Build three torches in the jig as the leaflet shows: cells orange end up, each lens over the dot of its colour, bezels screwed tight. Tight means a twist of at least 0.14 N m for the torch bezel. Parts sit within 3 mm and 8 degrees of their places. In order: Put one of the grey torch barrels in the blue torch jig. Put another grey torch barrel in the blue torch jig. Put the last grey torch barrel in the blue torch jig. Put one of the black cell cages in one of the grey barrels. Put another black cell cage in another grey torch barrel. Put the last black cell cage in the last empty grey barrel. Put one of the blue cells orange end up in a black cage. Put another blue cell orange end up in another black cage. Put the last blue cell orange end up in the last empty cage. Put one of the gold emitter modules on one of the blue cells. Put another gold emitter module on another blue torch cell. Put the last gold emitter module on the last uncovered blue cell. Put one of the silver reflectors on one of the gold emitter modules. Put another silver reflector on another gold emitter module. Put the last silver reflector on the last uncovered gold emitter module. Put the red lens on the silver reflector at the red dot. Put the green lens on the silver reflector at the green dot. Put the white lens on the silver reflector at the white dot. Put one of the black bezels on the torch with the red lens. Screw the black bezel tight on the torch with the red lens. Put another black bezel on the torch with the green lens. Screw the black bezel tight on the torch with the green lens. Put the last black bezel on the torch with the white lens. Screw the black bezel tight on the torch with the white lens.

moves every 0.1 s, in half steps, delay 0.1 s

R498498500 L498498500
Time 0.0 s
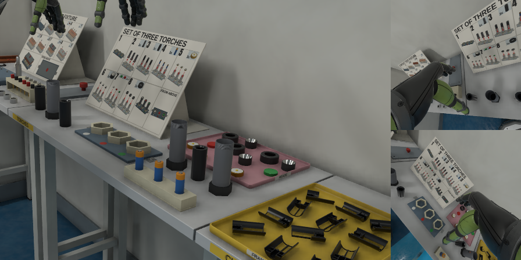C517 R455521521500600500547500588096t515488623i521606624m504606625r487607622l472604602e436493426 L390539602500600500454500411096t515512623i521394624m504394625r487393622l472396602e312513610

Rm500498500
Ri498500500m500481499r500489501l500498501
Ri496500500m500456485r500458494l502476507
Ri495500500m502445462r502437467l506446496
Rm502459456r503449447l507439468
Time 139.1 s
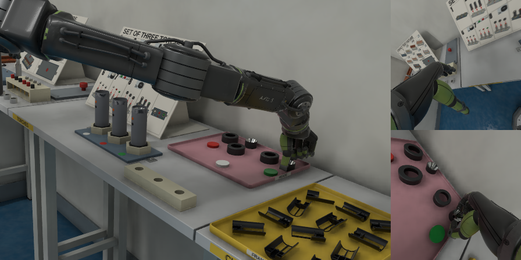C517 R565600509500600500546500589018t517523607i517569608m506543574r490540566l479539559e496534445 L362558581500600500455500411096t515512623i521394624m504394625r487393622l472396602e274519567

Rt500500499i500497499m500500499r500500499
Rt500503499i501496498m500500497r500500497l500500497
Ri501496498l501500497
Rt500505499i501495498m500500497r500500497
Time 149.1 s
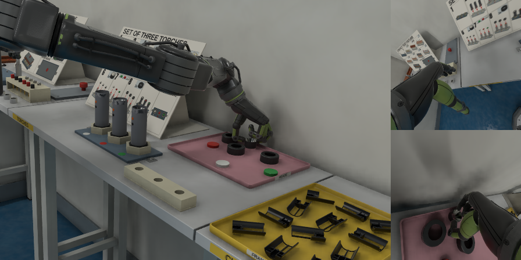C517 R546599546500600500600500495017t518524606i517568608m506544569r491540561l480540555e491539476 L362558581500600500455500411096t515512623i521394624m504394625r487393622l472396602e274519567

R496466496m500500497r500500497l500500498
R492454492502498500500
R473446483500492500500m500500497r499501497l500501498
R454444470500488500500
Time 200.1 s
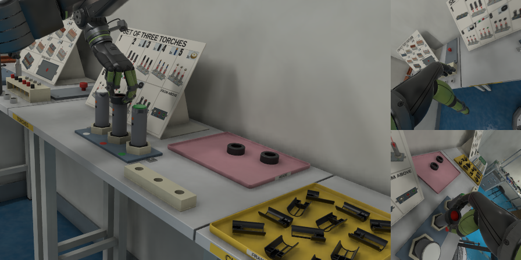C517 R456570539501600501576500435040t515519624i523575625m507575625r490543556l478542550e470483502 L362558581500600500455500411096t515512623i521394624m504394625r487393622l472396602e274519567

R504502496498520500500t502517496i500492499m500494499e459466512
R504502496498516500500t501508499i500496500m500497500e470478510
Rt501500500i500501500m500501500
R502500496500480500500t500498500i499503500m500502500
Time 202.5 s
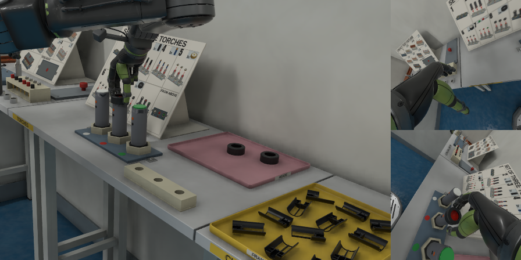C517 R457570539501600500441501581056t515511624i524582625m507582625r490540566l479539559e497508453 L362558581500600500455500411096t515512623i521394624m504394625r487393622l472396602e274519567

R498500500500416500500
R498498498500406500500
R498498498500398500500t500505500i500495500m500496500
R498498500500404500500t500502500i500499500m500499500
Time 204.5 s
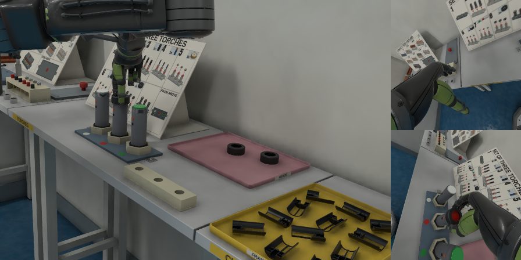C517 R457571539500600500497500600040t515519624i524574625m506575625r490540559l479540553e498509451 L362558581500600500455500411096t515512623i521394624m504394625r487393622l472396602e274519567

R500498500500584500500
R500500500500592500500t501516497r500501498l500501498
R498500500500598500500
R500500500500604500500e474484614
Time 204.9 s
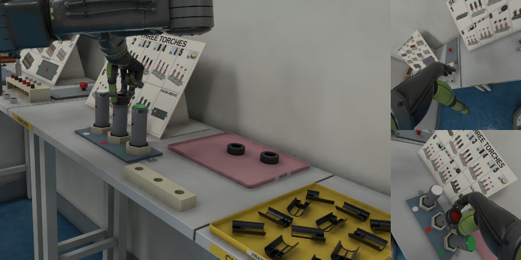C517 R457571539500600500553500585040t515519624i524574625m506575625r490541557l478541552e496508467 L362558581500600500455500411096t515512623i521394624m504394625r487393622l472396602e274519567

R500500498498606500500r499501499
R500500498498606500500e457490606
R498500498498606500500e451466595
R500500496498606498500e440440583
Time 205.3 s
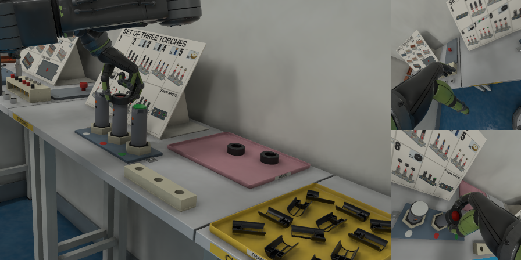C517 R457571539499600501598500521040t515519624i524574625m506575625r490542556l478541551e488503489 L362558581500600500455500411096t515512623i521394624m504394625r487393622l472396602e274519567

R502500496498606498500e439438567
R502500496498598500500e452458547
R500500498500570500500e469478530
R500500498500544500500e469466520
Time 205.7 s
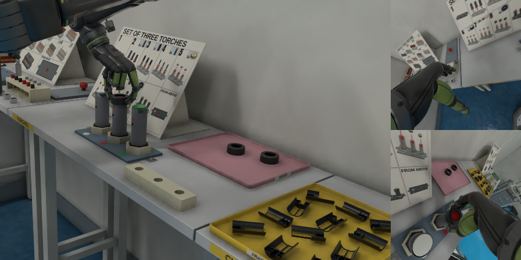C517 R456571539501600500584500445040t515519624i524574625m506575625r489542556l478541551e478494500 L362558581500600500455500411096t515512623i521394624m504394625r487393622l472396602e274519567

R502500496498532500500t500514498i500493499m500492498e439422521
R502500496500530500500t500511498i500495499m501494498e425414522
R502498496500528500500t500509499i500496500m500495499e437440517
R502498498500518500500t501503500i499499500m500499500
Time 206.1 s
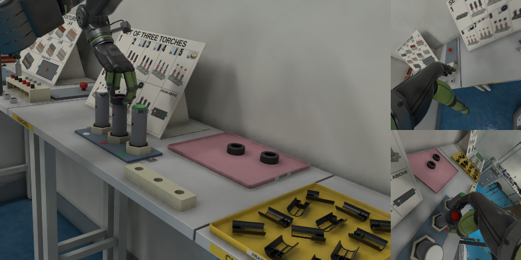C517 R457571539500600500570500429041t514518624i524574625m507575625r489542556l478541551e464478504 L362558581500600500455500411096t515512623i521394624m504394625r487393622l472396602e274519567

Rt501499500i499502500m499501500
R502498496t501497500i499504500m499503500
Rt501496500i500506500m500505500
Rt500494500i500506500m500506500r500498503l501498503
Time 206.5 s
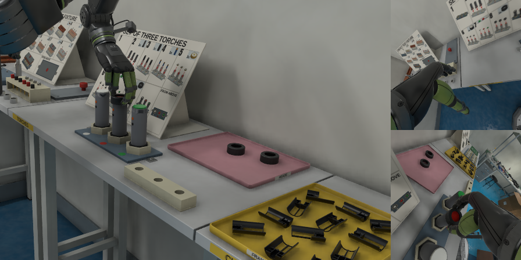C517 R457571539500600500566500425046t515516624i523577626m506577626r489542556l478541551e464478504 L362558581500600500455500411096t515512623i521394624m504394625r487393622l472396602e274519567

Rt500495500r500498506l501498505
Rt500498500l500499504
Rl500500502
R504500498t500501500r500500502l500500502
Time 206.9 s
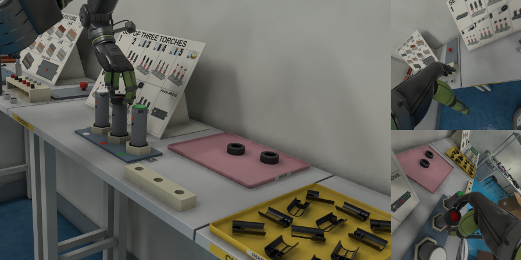C517 R457571539500600500567500425056t515511624i523581625m506582626r490540562l478540555e464478504 L362558581500600500455500411096t515512623i521394624m504394625r487393622l472396602e274519567

Rr500500502
hold
Rr500500502l501500502
Rr500500502
Rr500500502
R502498498500478500500l500500501
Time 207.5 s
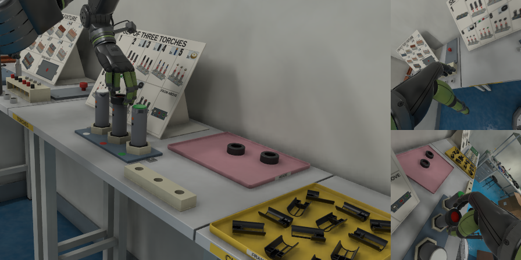C517 R457571539500600500567500425055t515512624i523581625m506582626r490540565l479539559e464478504 L362558581500600500455500411096t515512623i521394624m504394625r487393622l472396602e274519567

R500498496500446500500e527512485
R500498496500420500500e553528471
R502500496500404502500e566540459
R502500498500398502500e565538449
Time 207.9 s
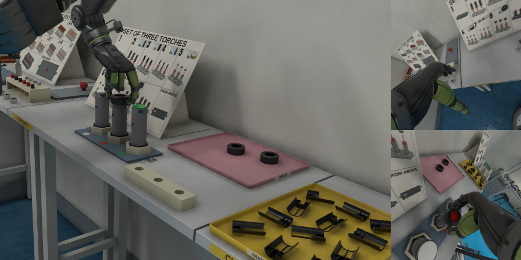C517 R457571539500600500596500472055t515512624i523581625m506582626r490540566l478539559e473483498 L362558581500600500455500411096t515512623i521394624m504394625r487393622l472396602e274519567

R500498498502398500500e567540438
R498498498502396500500e564538427
R500498498502396500500e563538409
R500498498502396500500
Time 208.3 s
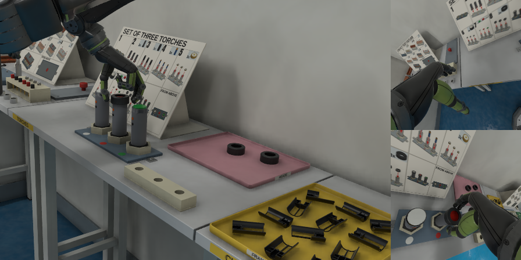C517 R457571539500600499592500540055t515512624i523581625m506582626r490540566l478539559e488491481 L362558581500600500455500411096t515512623i521394624m504394625r487393622l472396602e274519567

R502498498502396500500
R502498498502400500500
R500498498500404502500
R500498500500412502500
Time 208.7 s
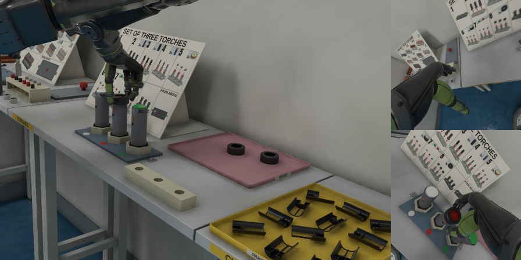C517 R457571539501600499537500593055t515512624i523581625m506582626r490540566l478539559e495497459 L362558581500600500455500411096t515512623i521394624m504394625r487393622l472396602e274519567

R502498500502428502500
R502496500502438502500e499494472
R502498500500440500500e499498488
R502496502500440500500e506520492
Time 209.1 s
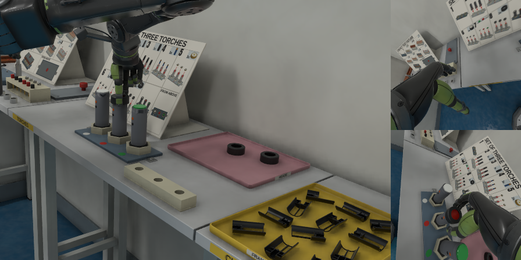C517 R457571539501600499477501597055t515512624i523581625m506582626r490540566l478539559e495498452 L362558581500600500455500411096t515512623i521394624m504394625r487393622l472396602e274519567

R500498500502442500500e510540493
R500498498502440500500e508546506
R500498498500436500500e507544518
R500498500500424500500e506546532
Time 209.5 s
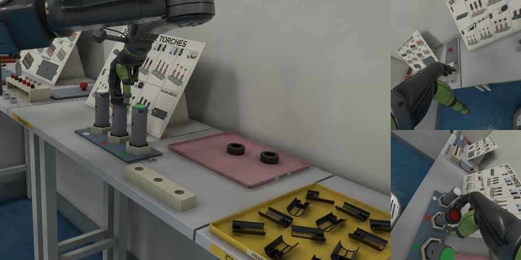C517 R457571539501600500436501577055t515512624i523581625m506582626r490540566l478539559e497507453 L362558581500600500455500411096t515512623i521394624m504394625r487393622l472396602e274519567

R498500500500414500500
R498500498500406500500
R498498498500400500500t500505500i500495500m500495500
R498498498500406500500t500502500i500499500m500499500e484504583
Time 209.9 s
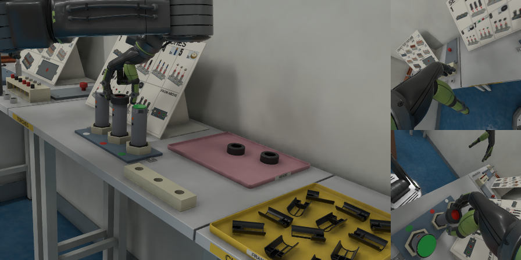C517 R457571539501600500404501527055t515512625i523581625m506582626r490540566l478539559e497513467 L362558581500600500455500411096t515512623i521394624m504394625r487393622l472396602e274519567

R498498500500420500500t500507499i500497499m500496499r500500499l501500499
R498500498500450500500t500504500i500495500m501495500r500500501l501500500
R498500498500486500500t500504500
R502500498500528498500t500503500i500496500m500495500r500500501l500500501
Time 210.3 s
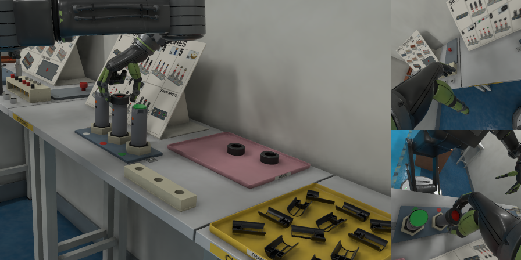C517 R457571539500600500402500479044t515518624i523576625m506577625r490540566l479539559e494513476 L362558581500600500455500411096t515512623i521394624m504394625r487393622l472396602e274519567

R502500498500562498500i500499500m500499500e513494449
R502500496502586500500t501509499i500497500m499496499r500500498l500500499
R502500498502598500500t502516497i499494499m500493498r500500497l500500497
R502498498500596500500t502517497i499492499m500491498l501500497e508488425
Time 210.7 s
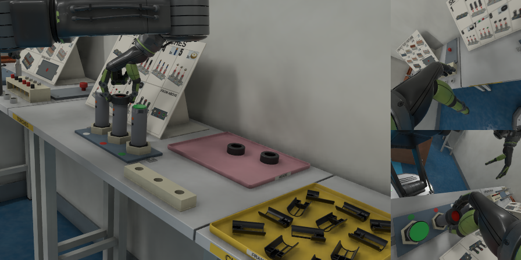C517 R457571539501600500404501528042t515519624i524575626m506576626r490540565l479539559e497513462 L362558581500600500455500411096t515512623i521394624m504394625r487393622l472396602e274519567

R500498498500590500500t502517496i499490498m500489497r500500497e503476438
R500498498502584500500t502516497r500500497l501501498
R500500498502576500500l500500498
R498500496500568500500t501517497r500500497l500500498
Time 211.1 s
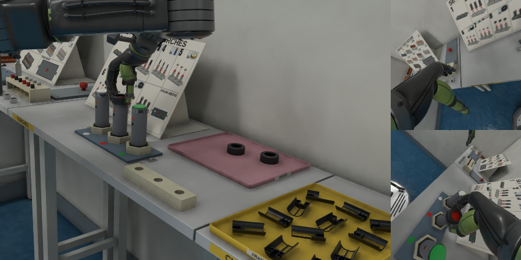C517 R457571539501600500442500581040t515520624i524575625m506575625r490540562l479540556e497509451 L362558581500600500455500411096t515512623i521394624m504394625r487393622l472396602e274519567

R498500496500568500500l500500498
R498500498500570500500r500501497l500501498e502516500
R498500498500572500500
R500500498500576500500i499492499m500491498r500501498l500501498
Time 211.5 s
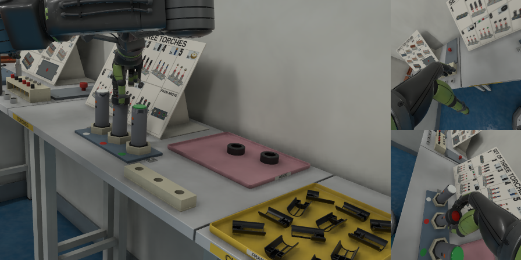C517 R457571539500600500491501600040t515519624i524574625m506575625r490541559l478540553e498510451 L362558581500600500455500411096t515512623i521394624m504394625r487393622l472396602e274519567

R500500500500584500500
R500500500500592500500
R500500500500598500500r500501499l500501499
R500500500498602500500e476488613
